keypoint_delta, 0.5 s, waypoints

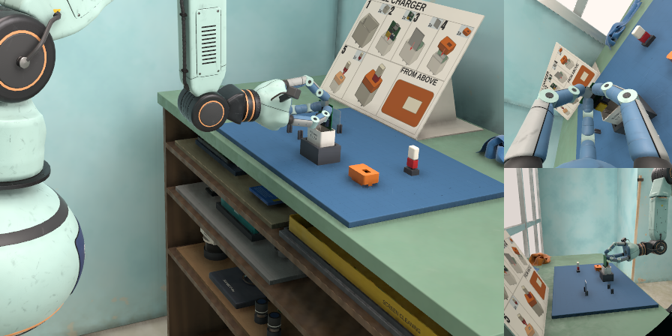R 144 418 1433, 88 10 46, -9 100 -4, 13, tips 0 -13 147, 14 8 146, -13 7 146. Base. Camera 545, 1 36 93, 100 -2 0

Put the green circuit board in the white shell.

R502505500499512498501486499t500505498i489495495m509496495
